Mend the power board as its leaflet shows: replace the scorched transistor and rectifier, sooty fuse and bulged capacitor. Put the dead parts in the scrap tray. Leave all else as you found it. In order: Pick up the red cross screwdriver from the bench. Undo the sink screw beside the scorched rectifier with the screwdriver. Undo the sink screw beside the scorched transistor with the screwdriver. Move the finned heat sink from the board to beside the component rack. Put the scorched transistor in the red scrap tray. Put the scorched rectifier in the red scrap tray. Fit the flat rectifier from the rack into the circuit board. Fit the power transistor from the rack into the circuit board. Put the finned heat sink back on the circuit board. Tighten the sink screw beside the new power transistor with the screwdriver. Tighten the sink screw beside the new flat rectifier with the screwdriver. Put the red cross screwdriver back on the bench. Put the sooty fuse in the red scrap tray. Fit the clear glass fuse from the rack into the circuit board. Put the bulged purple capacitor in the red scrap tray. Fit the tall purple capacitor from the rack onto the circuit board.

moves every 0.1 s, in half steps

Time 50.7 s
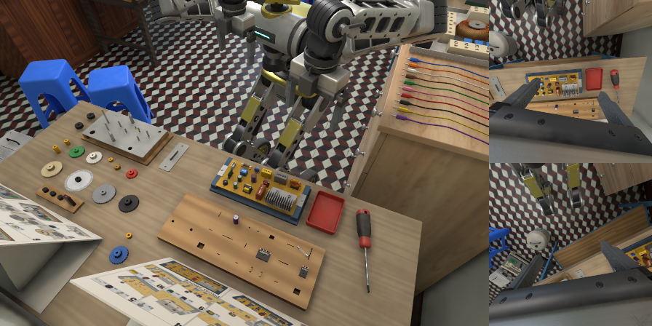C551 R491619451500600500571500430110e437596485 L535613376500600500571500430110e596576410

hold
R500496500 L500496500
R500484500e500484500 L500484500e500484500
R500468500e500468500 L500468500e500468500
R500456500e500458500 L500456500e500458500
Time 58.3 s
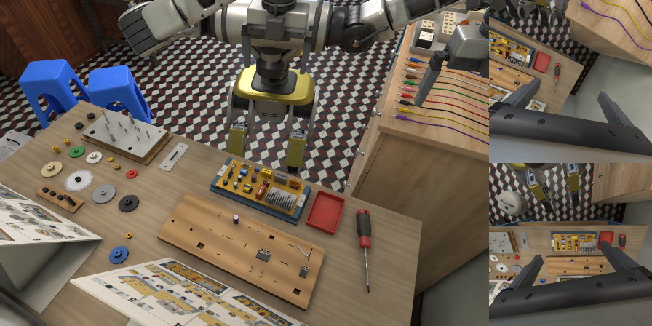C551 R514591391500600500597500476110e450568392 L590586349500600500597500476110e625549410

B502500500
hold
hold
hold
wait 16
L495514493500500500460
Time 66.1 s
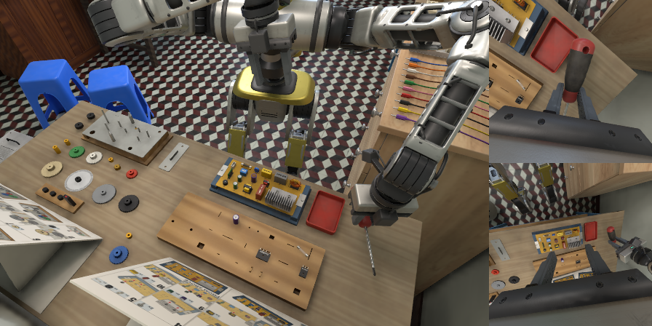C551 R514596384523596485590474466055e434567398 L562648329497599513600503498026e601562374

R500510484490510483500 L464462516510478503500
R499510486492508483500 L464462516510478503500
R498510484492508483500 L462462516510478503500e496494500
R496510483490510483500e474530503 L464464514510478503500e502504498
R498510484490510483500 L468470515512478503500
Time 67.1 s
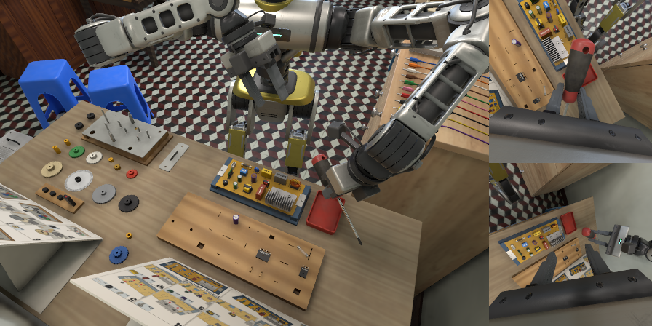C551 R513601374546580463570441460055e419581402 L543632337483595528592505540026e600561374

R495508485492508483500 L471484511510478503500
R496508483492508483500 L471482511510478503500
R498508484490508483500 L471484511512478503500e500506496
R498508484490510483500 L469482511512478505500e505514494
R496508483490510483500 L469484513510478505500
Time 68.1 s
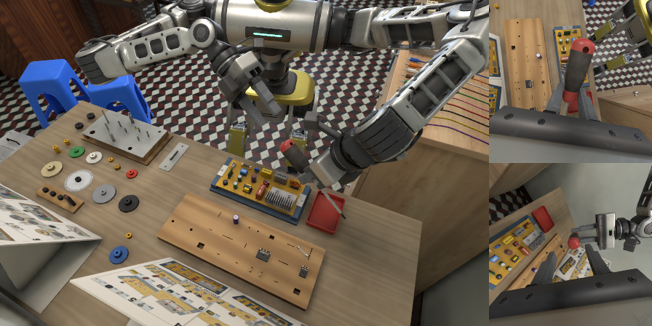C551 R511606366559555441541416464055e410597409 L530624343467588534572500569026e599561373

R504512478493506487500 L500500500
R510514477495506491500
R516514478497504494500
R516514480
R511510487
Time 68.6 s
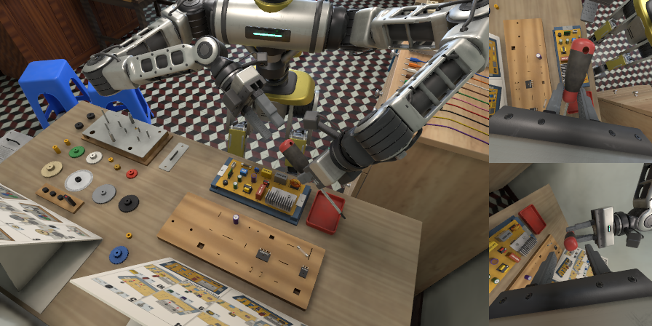C551 R513609360561547436532412466055e412604407 L530624343467588534573500569027e599561373

hold
hold
hold
R505504494
R511508489
R518514482
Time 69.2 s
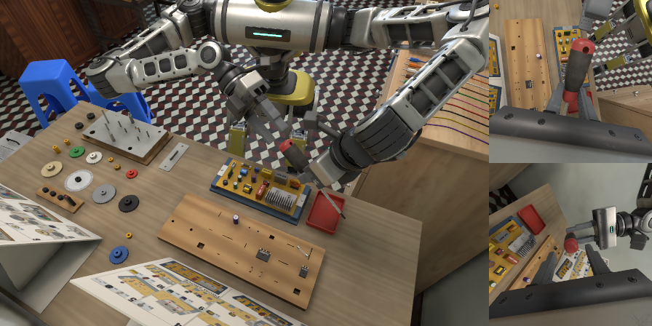C551 R516611358561547436532412466055e414605406 L530624343467588534573500569027e599561373

R523516476
R525518474
R523520474
R523518476
R523518476
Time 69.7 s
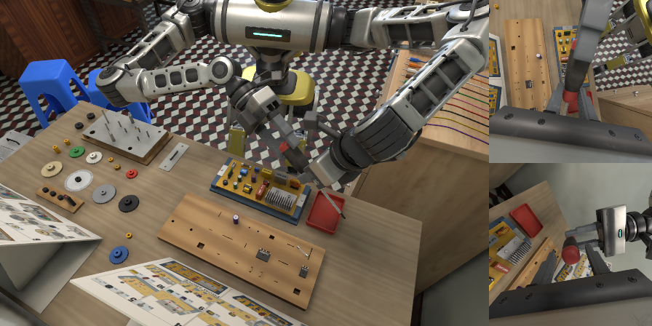C551 R522616351561547436532412466055e420608402 L530624343467588534573500569027e599561373

R525518474
R523518474
R520514480
R513510487
R507506493
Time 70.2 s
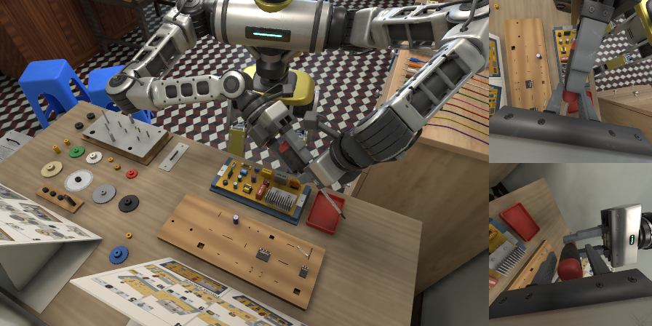C551 R527620345561547436532412466055e426610399 L530624343467588534573500569027e599561373

hold
hold
hold
R498500500500500500460
R498500500500500500460
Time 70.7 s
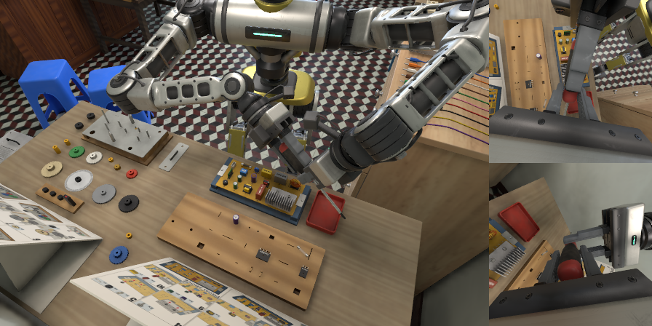C551 R527620345561547436532412466029e426610399 L530624343467588534573500569027e599561373

R500500500500500500463
hold
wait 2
L500500500500498500523
hold
hold
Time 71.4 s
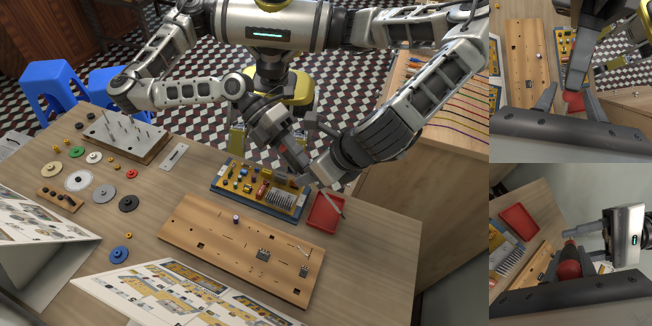C551 R527620345561547436533412466029e426610399 L530625343467588534572500569049e599561373

hold
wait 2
L505484494
L511468487
L522460480498504500500
L530462477498508500500
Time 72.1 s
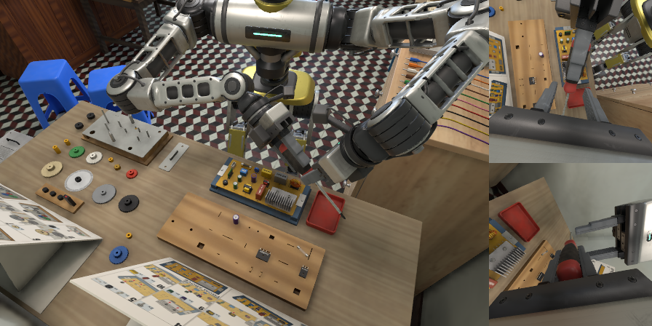C551 R527620345561547436533412466029e426610399 L533618340468588534573501568049e599560374

L541476474494516503500
L547494473489524507500
L551506473487528507500
R500500500500502500500 L553508475485530507500
R500498502504504498500e502490496 L555510473485530507500
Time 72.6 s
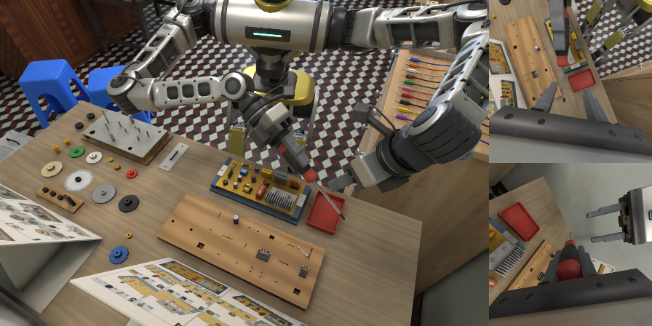C551 R527620345560547436532412465029e426610399 L546617332470590531587512548049e603562375

R502498502512506497500 L555512473487530507500
R500498502521510496500 L546516479487530507500
R500496502527514493500 L536520486485530509500
R500496504527516493500 L523524494485530509500
R501496506527516493500 L512528501487530507500
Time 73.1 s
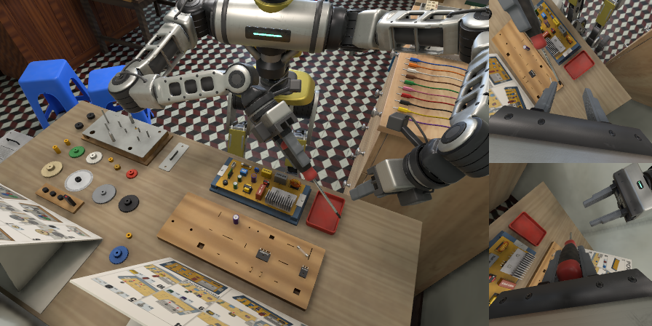C551 R528620346556558441522420444029e429607396 L556622328471592528595524520049e607567375

R500496504527518493500 L506532505487530507500
R500496504527518495500 L503534506485528507500
R500496504527518495500 L505534507485528507500e515504508
R500498504527520495500 L503532506487530507500
R500498504527520495500 L503530506487530509500e510502505
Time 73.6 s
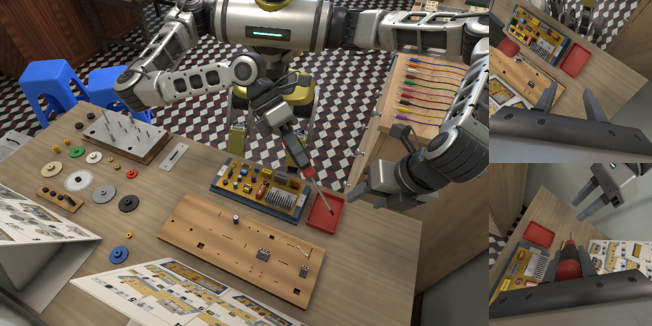C551 R527619347550569447506437423029e434605394 L557631330473593524595531490049e611569376

R500500504526520497500 L503532506487530509500e509498507
R500498504524522496500 L503532506485528507500e505496507
R499498506524522496500 L501536508485528507500e505498507
R497498506524522498500 L497540510487530509500
R499496506522522498500 L491542511487530509500e504506500
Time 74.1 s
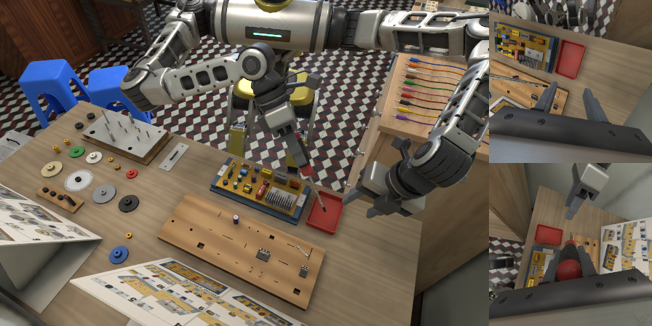C551 R527618348542579456488457411029e439602391 L557641332471594520585534460049e613570378

R500498504522524498500 L488548517487528507500e500502500
R498498504522524498500 L484552520485528507500
R497498506522524498500 L482552520485530509500e498506496
R497500506522526500500 L482550518487530507500
R498500504522526500500 L484542516489524505500
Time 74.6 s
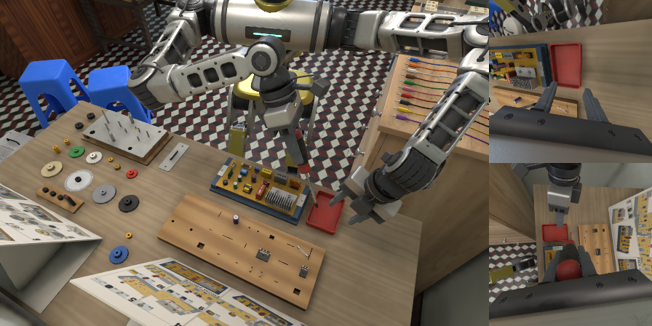C551 R527618350534587464468475409029e445599389 L553654337470594516570533436049e613571377

R500500504520526500500 L489532513491516505500
R499500506520526502500 L495516506496508504500
R497500506520526504500
R497500506518526504500
R499500506518528502500
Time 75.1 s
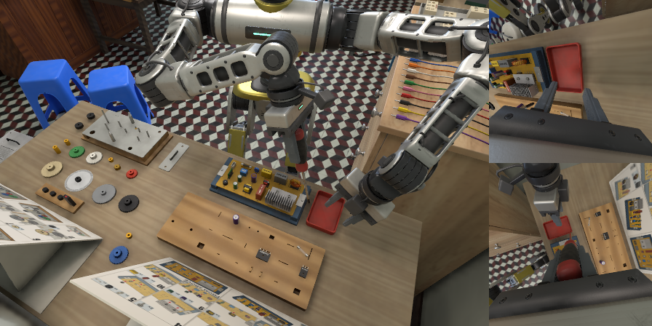C551 R526618351524594475444492417029e451596388 L552658338469594515564532430049e613573377

R499500506518528504500
R498500504518528506500e518482498
R498502504516528506500e512470497
R499502506516528506500e510466499
R499502506516528506500e512466499 Le498500502
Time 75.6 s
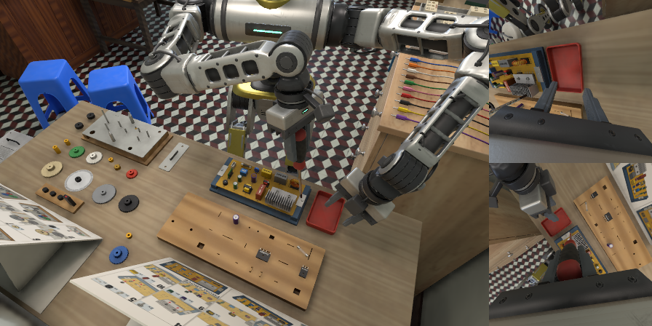C551 R526619353514598485424501435029e455590387 L552658338469594515564532430049e613572376

R499502506516528506500e514464501
R499500506515528508500e516466502 L500500502
R499496506513528507500e520464502 Le500496500
R497502506511530509500e520468504
R498504504511528509500
